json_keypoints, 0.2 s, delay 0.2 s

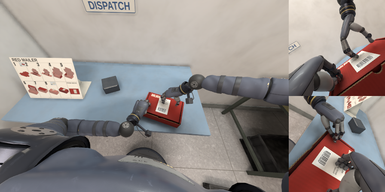R 470 -67 900, -4 -13 -99, 11 98 -14, 66, tips 15 7 124, 21 87 125, 3 88 125, -12 88 122, -28 90 109. L 422 70 887, 61 -15 -78, -76 17 -63, 0, tips 15 -50 122, 24 -55 126, 6 -53 126, -10 -43 56, -22 -42 51. Base. Camera 117 18 1439, 56 14 -82, 24 -97 0
{"right": {"points": [475.2, -51.2, 1019.3, 465.2, -109.5, 906.3, 474.8, -24.7, 894.6], "thumb": [14.8, 6.6, 123.9], "index": [21.4, 87.3, 125.1], "middle": [3.2, 88.2, 125.3], "ring": [-12.4, 87.6, 121.9], "little": [-27.7, 89.6, 109.1]}, "left": {"points": [348.6, 88.4, 980.6, 414.0, 71.9, 880.9, 429.2, 68.4, 893.5], "thumb": [15.5, -49.9, 121.9], "index": [23.9, -54.8, 126.1], "middle": [6.4, -53.4, 125.6], "ring": [-9.8, -42.5, 55.9], "little": [-22.0, -41.6, 50.7]}, "base": [0.0, 0.0, 0.000]}

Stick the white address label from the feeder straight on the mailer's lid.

{"right": {"points": [464.8, -48.2, 1013.3, 456.1, -110.8, 901.9, 465.8, -22.7, 887.8], "thumb": [14.8, 6.5, 123.9], "index": [21.3, 87.5, 125.1], "middle": [4.4, 94.7, 126.6], "ring": [-12.5, 87.4, 121.9], "little": [-27.7, 89.7, 109.1]}, "left": {"points": [352.5, 87.6, 973.6, 416.9, 71.8, 873.0, 432.2, 68.2, 885.4], "thumb": [16.2, -55.0, 120.0], "index": [22.8, -47.1, 123.7], "middle": [5.9, -47.5, 122.7], "ring": [-10.0, -42.3, 56.1], "little": [-21.5, -41.2, 51.4]}}
